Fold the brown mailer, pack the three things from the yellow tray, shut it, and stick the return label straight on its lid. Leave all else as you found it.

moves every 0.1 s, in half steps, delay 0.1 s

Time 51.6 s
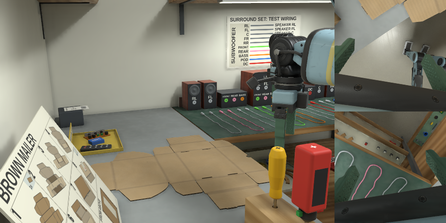C514 R604566543500600500447500415110e663543582 L571567434500600500553500585110e613523371

hold
R500496500 L500496500
R500488500e503484500 L500488500e504484501
R501476498e504470498 L500476500e507468500
R502464501e505462496 L501466498e507456500
R500458500e506456495 L501458498e509448502
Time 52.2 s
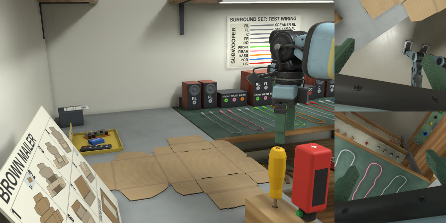C514 R604562542500600500447500415110e663540581 L571563434500600500553500585110e614519371

R500450500502500501500e505448494 L500450500e509446504
R500454500e505454494 L500454500502500501500e508452503
R500456500e505456494 L500458500e506454502
R500458500e505456496 L500458500e506452502
R500458500e506454495 L500458500e505452504
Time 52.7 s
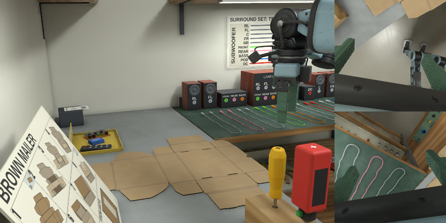C514 R604549543499600501447500415110e664527579 L571550434499600501553500585110e616505372

R500462500e505458496 L500462500e503454502
R500456500e506454495 L500456500e505450504
R500456500e506452495 L500456500e505450504
R501458498e506454495 L502458501e506452502
R500462500e506456495 L500462500e506454502
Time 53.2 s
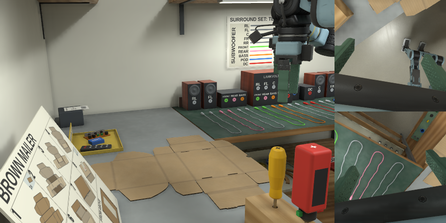C514 R604537543499600501447500415110e666514578 L571538434499600501553500585110e618492372

R500458500e508456493 L500460500e506452502
R500458500e508454493 L500458500e506450502
R500458500500500503500e510452493 L500458500e507448500
R500458500e512450491 L501458498e509446502
R500458500500500500500e511450488 L500458500500500503500e508446503
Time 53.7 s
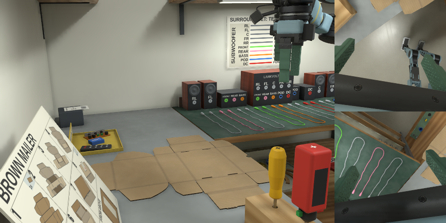C514 R604525542498600501447500415110e668501576 L571527434499600501553500585110e619478373

R501460498e511450486 L500460500e508446503
R500462500e512450484 L500462500500500500500e508444506
R500470500e512454484 L499470502e506446509
R497484500498500499500e512466484 L499482502498500499500e503454510
R496498502 L499494502500500497500
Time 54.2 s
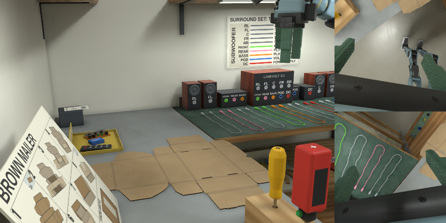C514 R604515542499600501447500415110e671487572 L571517434499600500553500585110e621463375

R498506503498500499500 L497502500
R499506502 L498504499
hold
L503494500499500502500
hold
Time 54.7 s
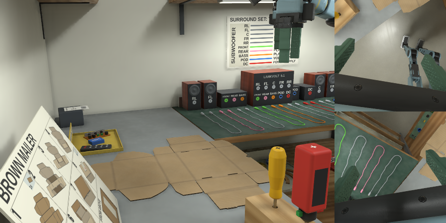C514 R604516543500600499447500415110e672486571 L571517434500600500553500585110e621460376

B501500502
B505498509
B510496520
B516494531
B522492541
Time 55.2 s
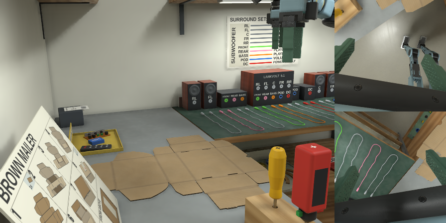C514 R599516540500600500451500413110e667486571 L571517431500600500549501587110e623460375

B527490550
B531489558
B535489565
B538488571
R498500499 B540487575
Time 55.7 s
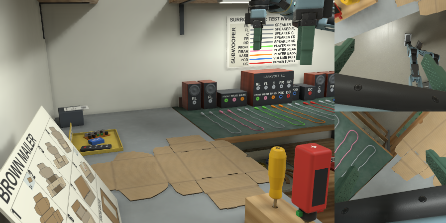C514 R575516527500600499471499404110e637486572 L571517414500600500529501596110e633460370

B541487577
B541487577
B541487576
B539487574
B537488570
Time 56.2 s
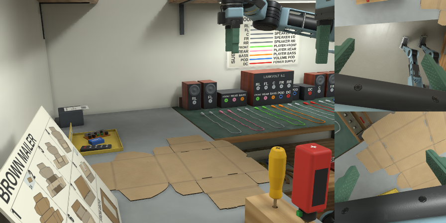C514 R548516500500600500500500400110e595486561 L577517391500600500500500600110e649460367

B534489564
L501500498 B530490557
B526491549
B521493540
B515494529
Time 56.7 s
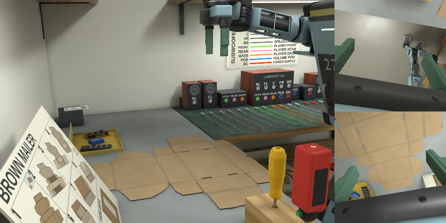C514 R533516475500600500522500403110e564486544 L586517375500600500478500598110e662460368

B510496518
B504498508
hold
hold
hold
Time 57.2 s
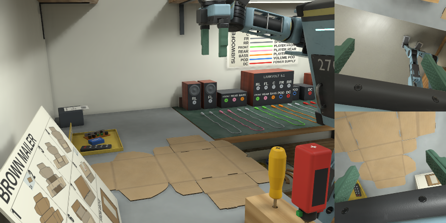C514 R531516470500600500527500404110e557486538 L588517372500600499473501596110e666460369

hold
hold
hold
L504500495500498500500
L508504489500496500500
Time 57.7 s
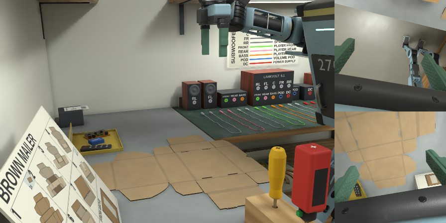C514 R531516470500600500527500404110e557486539 L588517372500600499473501596110e665460369

L513508482502492501500
L518512476502490501500
L524516471500488503500
L529522467500484503500
L533528462502482501500
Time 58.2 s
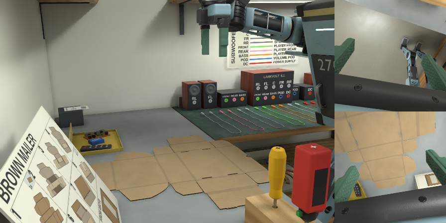C514 R531516470500600499527499404110e557486539 L593520365499600500464499593110e670464366

L534534463504482501500
L535542466504480501500
L534552470504480501500e535554483
L531562478507482500500
L525570486510482500500
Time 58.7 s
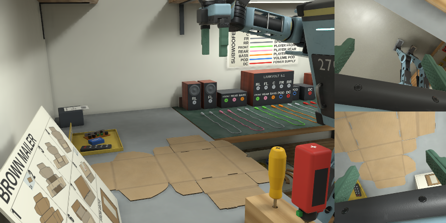C514 R531516470500600499527499404110e557486539 L603532356497600504448495585110e680477362

L517578497510484500500e518580486
L506580509508486499500e507588488
L495582524508490499500e496592489
L483584540511494498500e486594495
L469580552510496500500e471594499
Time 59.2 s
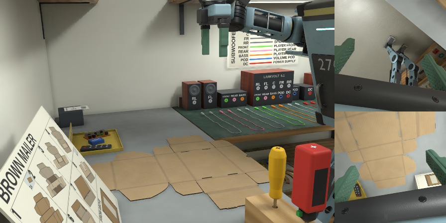C514 R531515470500600499527499404110e557486539 L604554359496599514437487577110e684500358

L456576567507500500500e456592502
L440558578503506502500e442580507
L438564594504510501500e427582511
L426540600502512504500e419566515
L425530606498514506500e410556521
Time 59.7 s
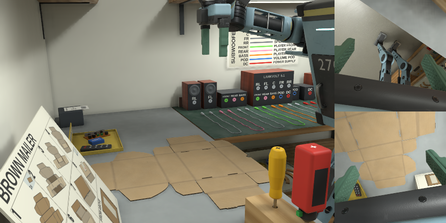C514 R531516470500600500527500404110e557486539 L590573380497598519441482579110e671524359

L424516610494518508500e404544526
L426506614491520508500e400532531
L429496617489520512500e398518537
L435486616488520513500e402506539
L443482612485518514500e404498543
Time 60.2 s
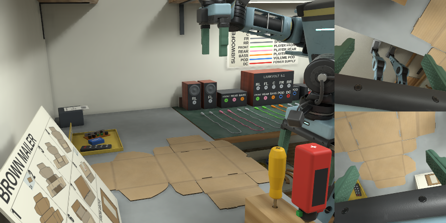C514 R531515470500600500527500404110e557486539 L569575411492599513457485589110e643535367

L453478607484516515500e408492544
L463474604485514517500e415484544
L475476598487512515500e424480546
L484474593487510515500e433478547
L493480584488508513500e441478546
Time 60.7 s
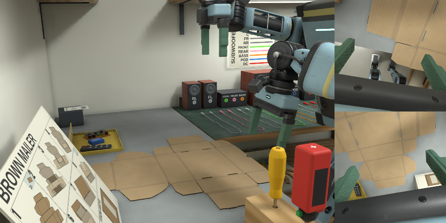C514 R531516470500600500527500404110e557486539 L559568440479598500471494596110e619532379

L497484575491504513500e448480544
L501486566492502511500e456480540
L506488556494502511500
L507488548496502509500e471484529
L507492538497502508500
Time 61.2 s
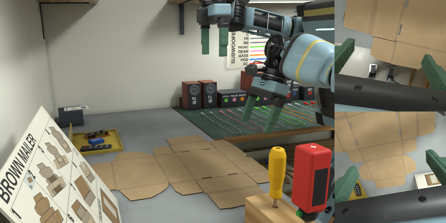C514 R531516470500600500527500404110e557486539 L559564459468594493475499597110e605527391

L504494528498502506500e483486520
L504496518498500503500
L503498510499500502500
L502500504
hold
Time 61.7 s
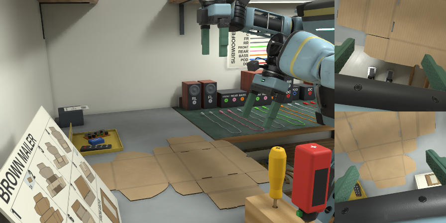C514 R531516470500600500527500404110e557486539 L560563464464593491475500597110e601524396

hold
R493506517497506498497e493500522 L499504502
R486514537494514495490e488498551 L498508503499500502497
R476522557490520490494e485496574 L494512508
R469524569487526488495 L493512510
R468528573485530487500 L491516508500500503500
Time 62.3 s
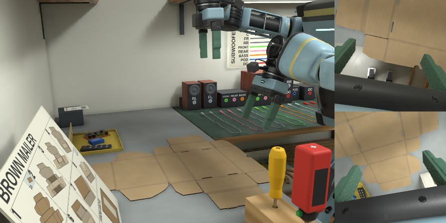C514 R528519477504600495518494402101e554485548 L559565465463593490476500597107e600525397

R471528570485528487494 L491516506500500503495
R470528567487528488500 L492518507499500502500
R469530566487528488493 L491516508
R469532562487528488500 L491516508500500503500
R472534559487530488494 L491516508500500503496
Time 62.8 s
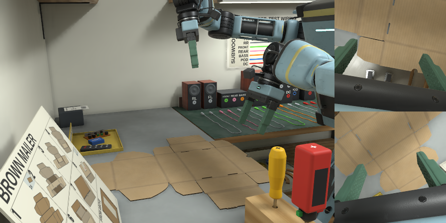C514 R519526496512597479489481403082e552494571 L557569467462592490476500597102e599528399

R472532554487530488500e512524561 L492516507
R472532551486528489494 L492516507499500502500
R472532551486528489500 L492516507
R473534550487528488494 L494518508500500503496
R472532544487530488500 L491516508
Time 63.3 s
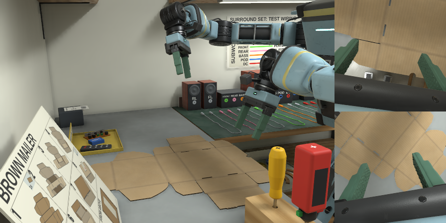C514 R511536511515592463460471413070e555502587 L555574469460591490475500597098e599530401

R473536540487530488494 L491516508499500502497e497500508
R474536538487528488500 L492516507499500502500
R475536534486528489494 L491516508500500503500
R476538529484530488500 L491518508500500503500
R477538525486530489494 L492514507499502502496
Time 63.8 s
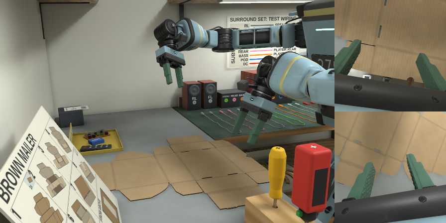C514 R504545522512584447434467432052e559510596 L552578472458590489475500597091e598531404

R479538525487528488500 L491514508499502502500
R481536523487528488494 L491516508500500503500
R481538523487530488500 L492516507
R481538523486528489494 L492516507499500502495
R481538523486528489500 L491516508498500503500
